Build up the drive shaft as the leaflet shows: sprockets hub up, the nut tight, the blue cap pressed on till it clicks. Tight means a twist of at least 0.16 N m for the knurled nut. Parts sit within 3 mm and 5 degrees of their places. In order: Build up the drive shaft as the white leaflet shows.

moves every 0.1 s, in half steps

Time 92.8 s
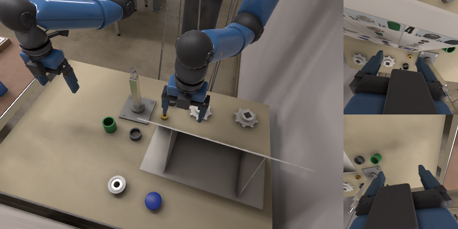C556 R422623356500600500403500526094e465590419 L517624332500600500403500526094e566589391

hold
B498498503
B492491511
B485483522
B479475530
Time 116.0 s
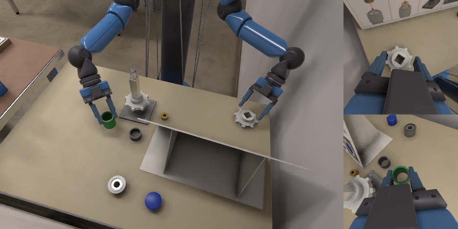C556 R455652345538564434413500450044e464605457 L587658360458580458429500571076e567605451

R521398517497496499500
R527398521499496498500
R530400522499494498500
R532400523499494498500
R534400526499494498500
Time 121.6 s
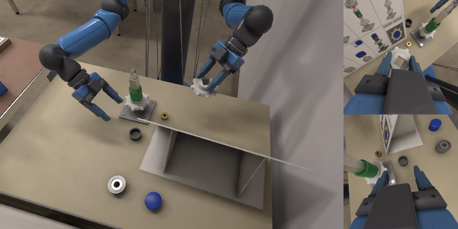C556 R463644345566570474463500407070e455603434 L533620362446579470452500588049e570605454

R529518423496490491500 L407448509499516503500
R524514441497492493500 L405450508499516503500
R516510458498494496500 L404452506501516502500
R509506476499496498503 L404452506501516502500
R503502492 L403454509501516502500
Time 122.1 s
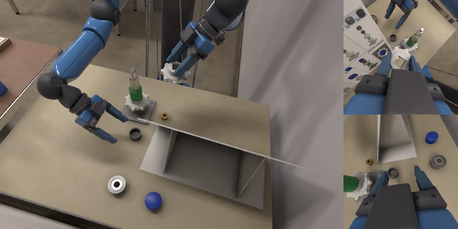C556 R468647330572566478471501404073e451598418 L507607365442578478465500594049e567605439

R502500499 L401462509500518500500
L399472510500518500500
L406486510500516500500
L420500507501514497500
L437508506501512497500
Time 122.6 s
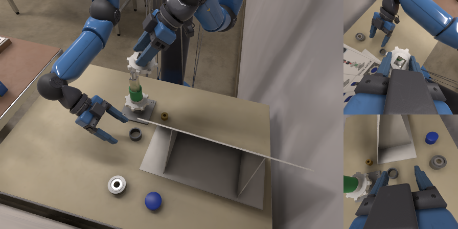C556 R468647330572566478471500404073e451598418 L483602367440579487479500598049e555602427

L458510504501508497500
L477506502499504498500
L491502500
hold
hold
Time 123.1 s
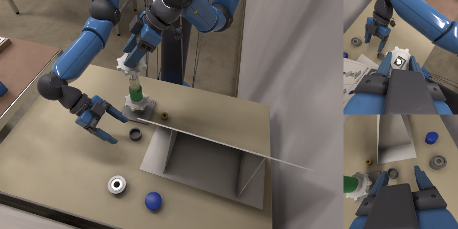C556 R468647330572566478470500404073e451598418 L475604368441580490484500599049e552601425

hold
L501520502
L502542504
L501550502
L501548502
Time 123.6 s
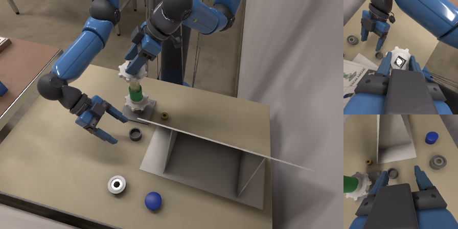C556 R468647330572566478470500404073e451598418 L475611368441580490484500599049e555602428

L501540502
L500530500
L500526500
L501530502
L501540502
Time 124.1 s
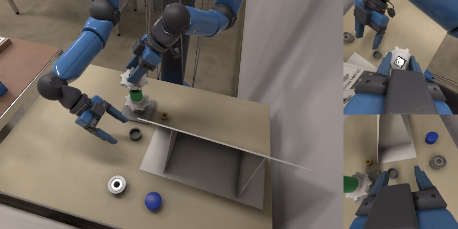C556 R468647330572566478470500404073e451598418 L475622368441580490484500599049e557603431

L500548500
L500542500
L501528502
L501514502
hold
